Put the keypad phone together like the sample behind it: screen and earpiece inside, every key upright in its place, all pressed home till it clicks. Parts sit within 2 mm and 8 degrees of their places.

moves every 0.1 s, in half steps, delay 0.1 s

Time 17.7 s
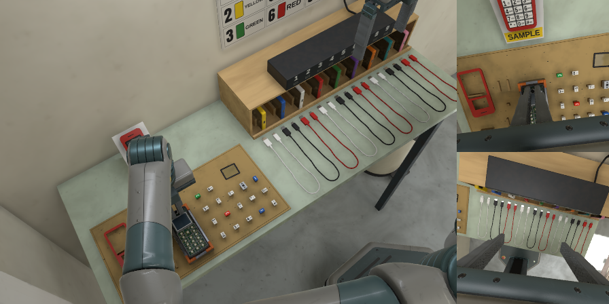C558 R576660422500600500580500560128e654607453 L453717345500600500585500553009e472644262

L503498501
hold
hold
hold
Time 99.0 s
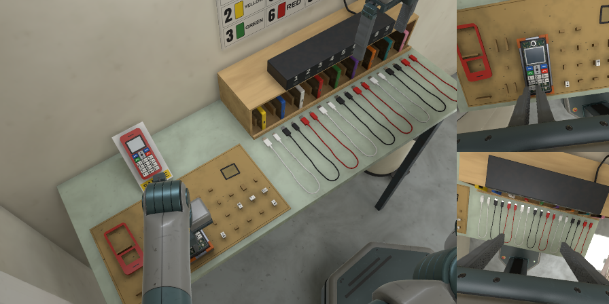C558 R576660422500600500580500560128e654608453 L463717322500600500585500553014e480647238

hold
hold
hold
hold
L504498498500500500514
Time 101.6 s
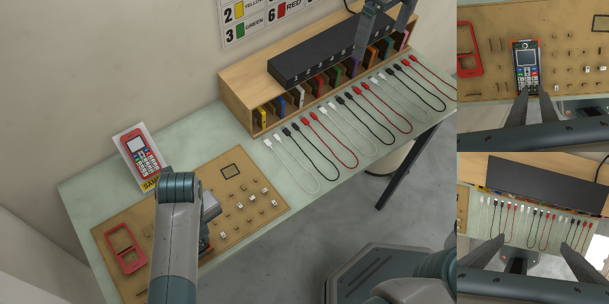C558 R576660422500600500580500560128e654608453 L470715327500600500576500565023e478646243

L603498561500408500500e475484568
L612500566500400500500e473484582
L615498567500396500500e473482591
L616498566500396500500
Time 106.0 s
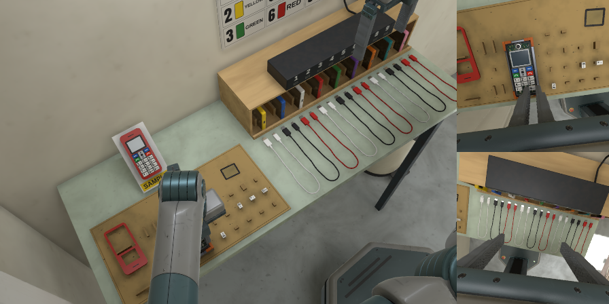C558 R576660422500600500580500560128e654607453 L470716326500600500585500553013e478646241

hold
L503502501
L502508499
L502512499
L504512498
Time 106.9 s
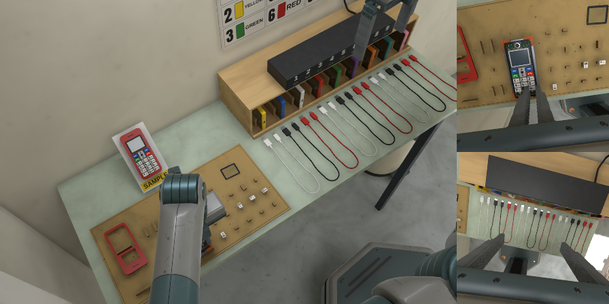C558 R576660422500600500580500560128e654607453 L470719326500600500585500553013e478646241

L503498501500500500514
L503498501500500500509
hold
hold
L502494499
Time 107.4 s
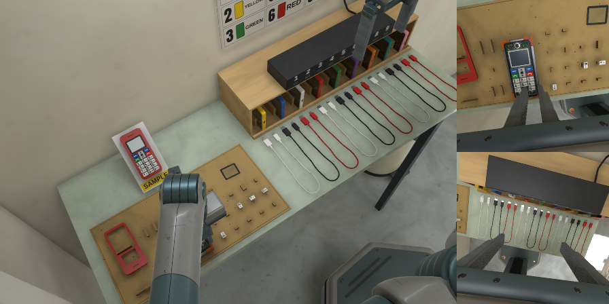C558 R576660422500600500580500560128e654607453 L470719326500600500585500553022e478646241

L503486501
L509482505
L520484513
L523494515
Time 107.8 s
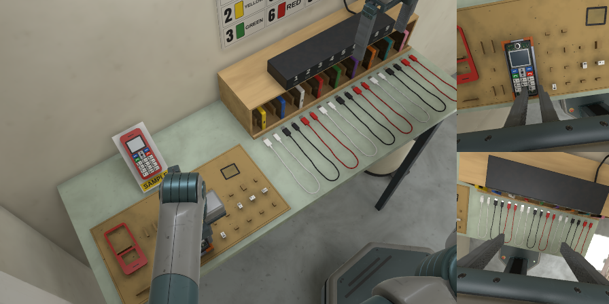C558 R576660422500600500580500560128e654607453 L470717326500600500585500553022e478646242

L520506513
L511514508e495498513
L506516504e497496508
L503512501
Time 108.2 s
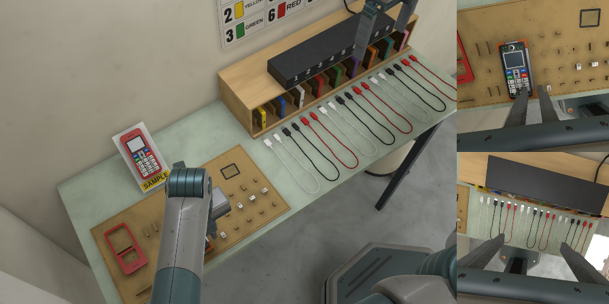C558 R576660422500600500580500560128e654607453 L472718328500600500585500553023e477646243

hold
L503506501500500500500
L503494501
L506486504500506500500
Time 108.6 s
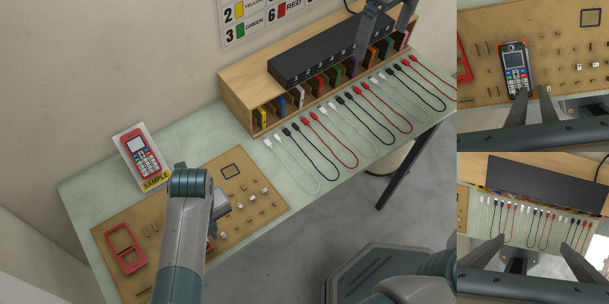C558 R577660422500600500580500560128e654607453 L472718328499600500585501553023e477645244

L510478511502518499500
L519476520500536500500
L527480529500556500500
L535490536500574500500
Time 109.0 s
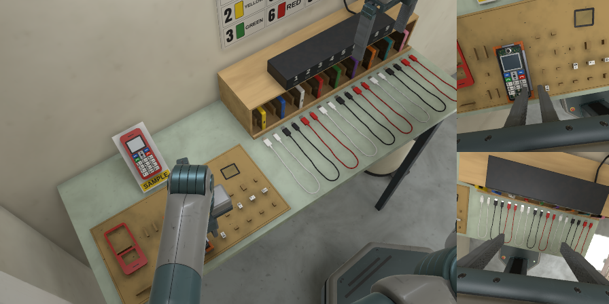C558 R576660422500600500580500560128e654607453 L474716330499600500590501543022e476644246

L542496544500590500500
L546498549500602500500
L550498553500608500500e481492562
L553500554500610500500e482488564
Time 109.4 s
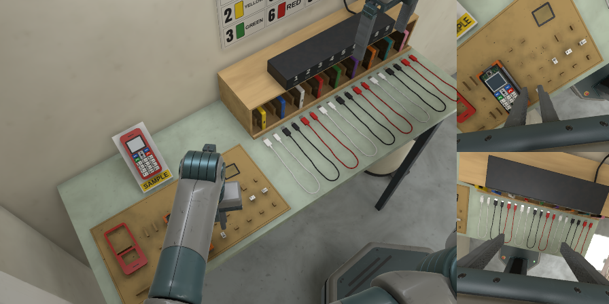C558 R576660422500600500580500560128e654607453 L480715337499600500600501496023e474644253

L553500554499610498500e483488570
L549502552499606498500e485492565
L545502547500598500500e488496562
L540512541500582500500e490500556
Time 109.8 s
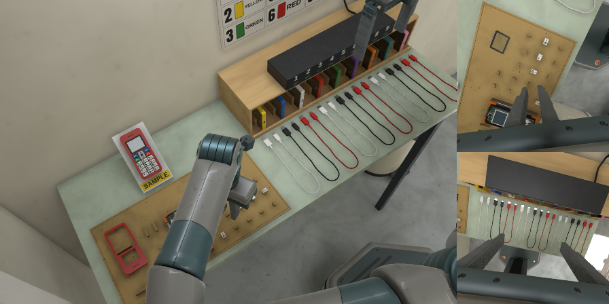C558 R576660422500600500580500560128e654607453 L488716346500600500581500441023e471642263

L533526531500566500500
L524534522500546500500
L514534511
L507526505
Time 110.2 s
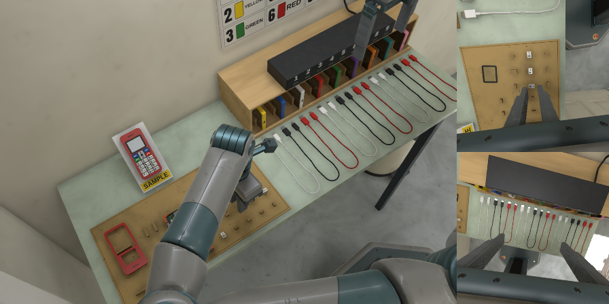C558 R576660422500600500580500560128e654607454 L492720350500600500555500417022e470643269

L503518501
hold
hold
hold
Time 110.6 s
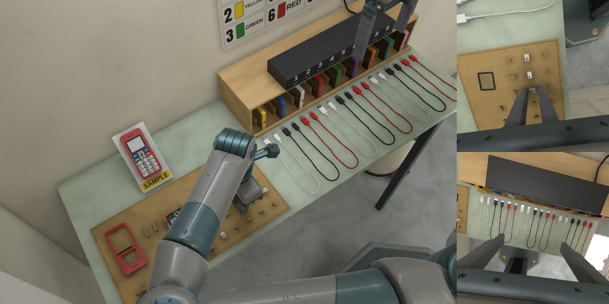C558 R576660422500600500580500560128e654607454 L492723351500600500553500415022e470645270

hold
L503498501500500500496
hold
hold
L504498498500500500496
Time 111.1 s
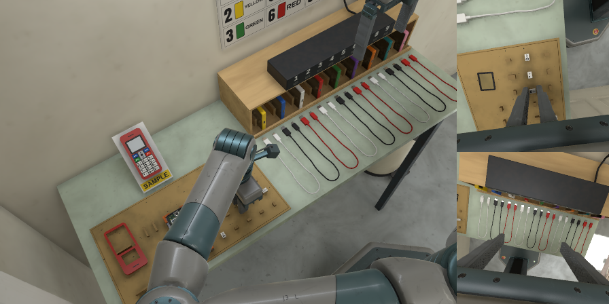C558 R576660422500600500580500560128e654607454 L492723351500600500553500415018e470645270

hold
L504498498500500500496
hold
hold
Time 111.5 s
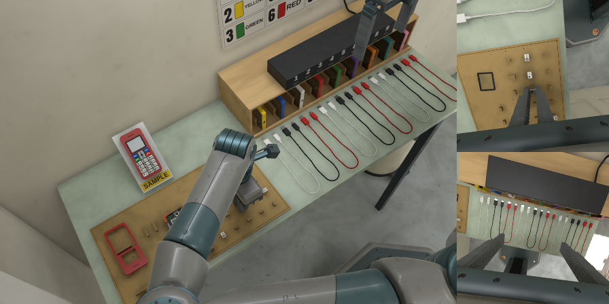C558 R576660422500600500580500560128e654607454 L493723351500600500553500415013e470645269

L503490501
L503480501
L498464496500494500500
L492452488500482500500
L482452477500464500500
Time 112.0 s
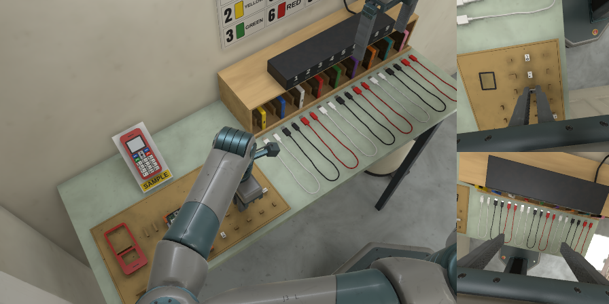C558 R576660422500600500580500560128e654607454 L492720351500600500554500416014e471643269

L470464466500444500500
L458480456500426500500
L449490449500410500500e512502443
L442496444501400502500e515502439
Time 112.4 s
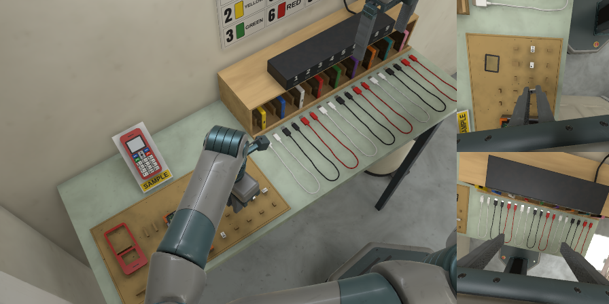C558 R576660422500600500580500560128e654607454 L487715346500600500577500436014e472643261

L438496441499392503500e516500437
L436498438499390503500
L436496438498390501500
L440498440500394500500
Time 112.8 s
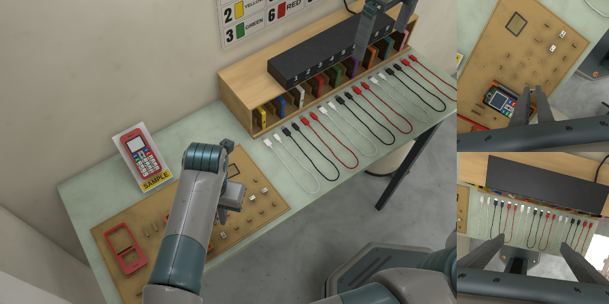C558 R576660422500600500580500560128e654607453 L477715337500600500599500489014e475643250

L444498445501402502500
L454500451501418502500
L464504462499434503500
L475506472498454501500
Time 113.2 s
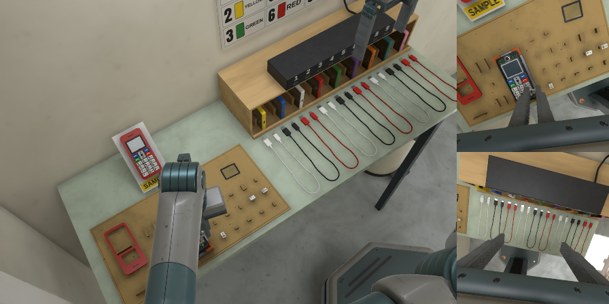C558 R576660422500600500580500560128e654607453 L468715328500600500592500539014e478645242

L486506485
hold
hold
hold
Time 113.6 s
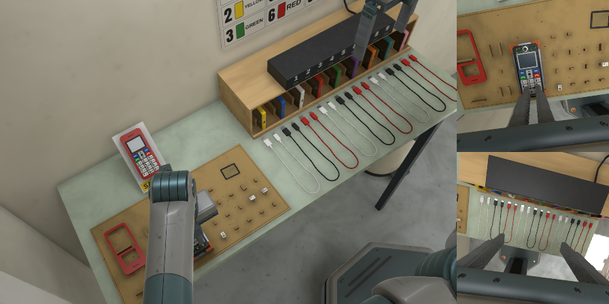C558 R576660422500600500580500560128e654607453 L465716326500600499585500553014e478645241

hold
L502502499
L502506499
L502510499
L502508499
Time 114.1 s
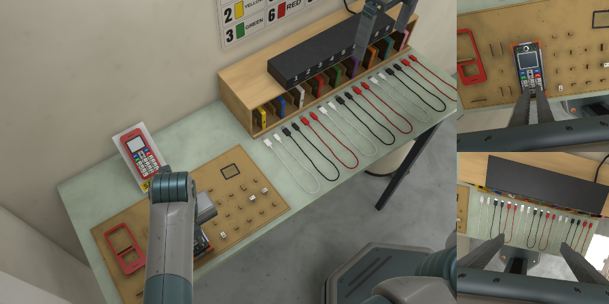C558 R576660422500600500580500560128e654607453 L465717325500600499585501553014e478646241

L502506499
hold
hold
hold
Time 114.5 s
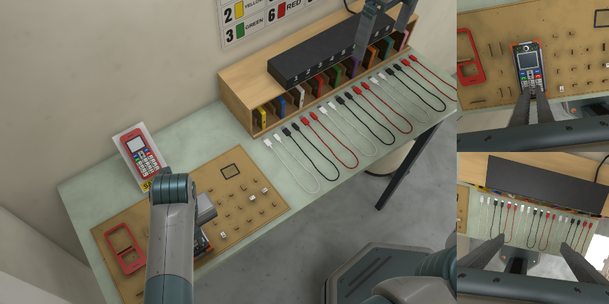C558 R576660422500600500580500560128e654607453 L465718325500600499585500553014e478646241

L502498499500500500514
L502498499500500500509
hold
hold
L504498500
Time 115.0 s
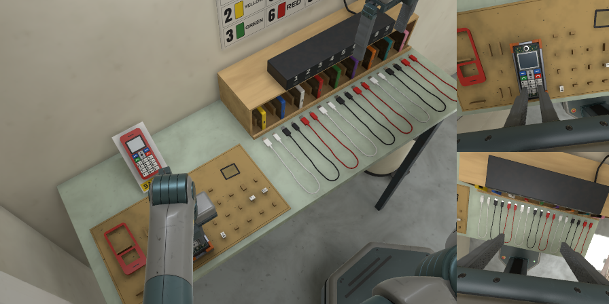C558 R576660422500600500580500560128e654607453 L465718325500600499585500553022e478646241

L504494500
L507488501
L517488507
L527490514
L526500512
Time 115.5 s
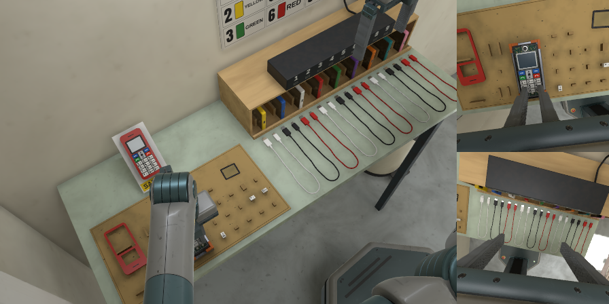C558 R576660422500600500580500560128e654607453 L467717326500600500585500553023e478646242

L517510507
L508516503
L503516501
L503512501
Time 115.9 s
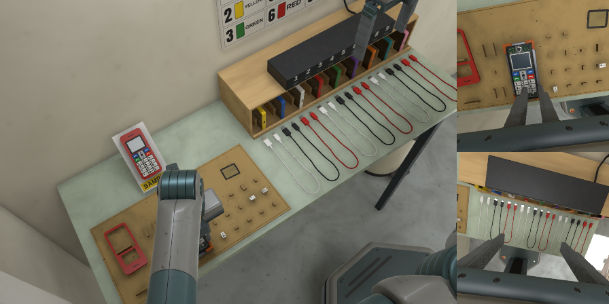C558 R577660422500600500580500560128e654607453 L468718327500600499585501553023e478646243

L503510501
L503500501
L506490504
L525482519502500499500e494490516
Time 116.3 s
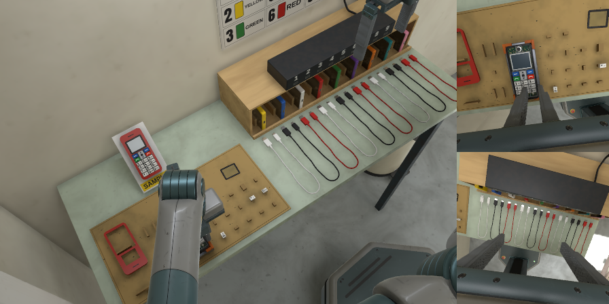C558 R576660422500600500580500560128e654607453 L468718327499600499585501553023e477646243

L551476540e487482537
L584478568
L609484592
L622494605
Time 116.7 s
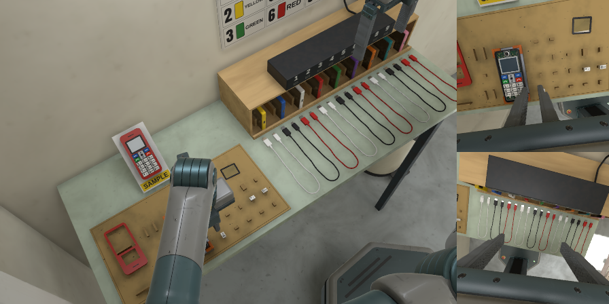C558 R577660422500600500580500560128e654607453 L478715336499600500585501553023e475643251

L624504609
L613520594
L594532574e484504614
L565536546e491506573
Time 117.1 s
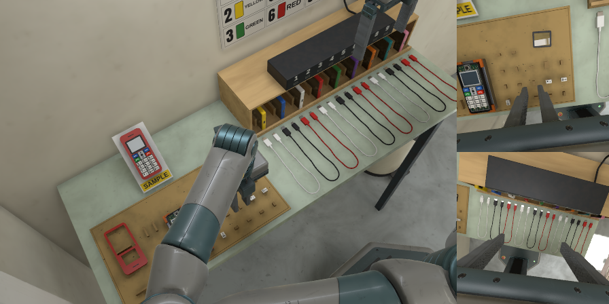C558 R576660422500600500580500560128e654607453 L496718352499600499585501553023e470643271

L538532524
L518524509
L508514503
hold
